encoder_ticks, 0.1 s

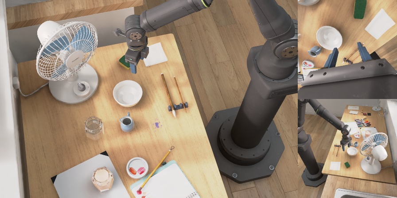R joints 11 39 84 0 58 25, 572 -102 151, 0 0 -100, -58 -81 0, 62. Camera 730 806 1511, -11 -48 -87, -97 23 -1
2168,2492,2999,2051,2703,2332,62

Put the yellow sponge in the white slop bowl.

2217,2545,2962,2047,2683,2377,62
